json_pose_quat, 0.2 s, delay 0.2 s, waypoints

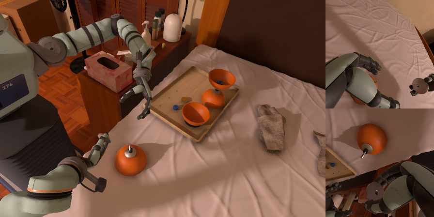R 575 66 209, -17 98 8, -26 3 -96, 37, tips 13 14 105, 18 63 105, 4 63 106. L 565 202 217, -10 -96 -26, -88 -4 48, 66, tips 13 0 105, 18 -78 105, 3 -79 105. Base. Camera 837 -127 687, -29 61 -74, 85 52 9
{"right": {"position": [0.575, 0.066, 0.209], "rotation": [0.718, -0.678, 0.026, 0.157], "gripper": 0.037, "thumb": [0.013, 0.014, 0.105], "index": [0.018, 0.063, 0.105], "middle": [0.004, 0.063, 0.106]}, "left": {"position": [0.565, 0.202, 0.217], "rotation": [0.543, 0.664, -0.432, 0.278], "gripper": 0.066, "thumb": [0.013, 0.000, 0.105], "index": [0.018, -0.078, 0.105], "middle": [0.003, -0.079, 0.105]}, "base": [0.000, 0.000, 0.000]}

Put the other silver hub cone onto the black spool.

{"right": {"position": [0.580, 0.069, 0.205], "rotation": [0.670, -0.723, -0.084, 0.146], "gripper": 0.022, "thumb": [0.013, 0.020, 0.104], "index": [0.018, 0.058, 0.104], "middle": [0.004, 0.060, 0.104]}, "left": {"position": [0.556, 0.255, 0.207], "rotation": [0.539, 0.666, -0.437, 0.275], "gripper": 0.068, "thumb": [0.013, 0.002, 0.105], "index": [0.018, -0.080, 0.105], "middle": [0.003, -0.081, 0.105]}}
